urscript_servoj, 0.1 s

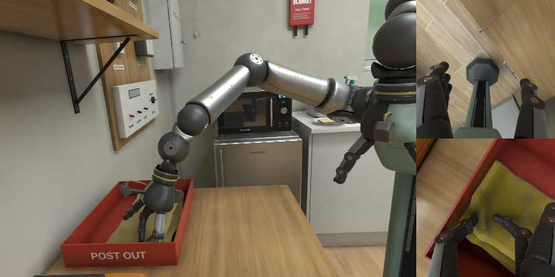R joints -58 145 29 72 -39 18 -128, 741 -428 30, 41 -8 -91, -17 -99 1, 25, tips 0 -23 145, 23 102 129, 0 21 147, -23 102 129. L joints 140 5 -114 92 -69 49 -94, 485 -16 201, 0 0 -100, 0 -100 0, 126, tips 0 76 145, 23 -74 147, 0 -74 147, -23 -74 147. Torso joints 639. Camera 970 87 414, -64 -73 -26, -74 67 -7
servoj([-1.0138, 2.5388, 0.5082, 1.2534, -0.6855, 0.3075, -2.2314]) # right
rq_move(203) # right
set_thumb([0.000, -0.023, 0.145]) # right
set_index([0.023, 0.102, 0.129]) # right
set_middle([0.000, 0.021, 0.147]) # right
set_ring([-0.023, 0.102, 0.129]) # right
servoj([2.4364, 0.0792, -1.9971, 1.6031, -1.2033, 0.8489, -1.6478]) # left
rq_move(0) # left
set_thumb([0.000, 0.076, 0.145]) # left
set_index([0.023, -0.074, 0.147]) # left
set_middle([0.000, -0.074, 0.147]) # left
set_ring([-0.023, -0.074, 0.147]) # left
set_torso([0.639])

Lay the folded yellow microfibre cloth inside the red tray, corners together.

servoj([-1.0129, 2.5382, 0.5081, 1.2542, -0.6854, 0.3076, -2.2316]) # right
rq_move(214) # right
set_thumb([0.000, -0.019, 0.145]) # right
set_index([0.023, 0.103, 0.129]) # right
set_middle([0.000, 0.017, 0.147]) # right
set_ring([-0.023, 0.102, 0.130]) # right
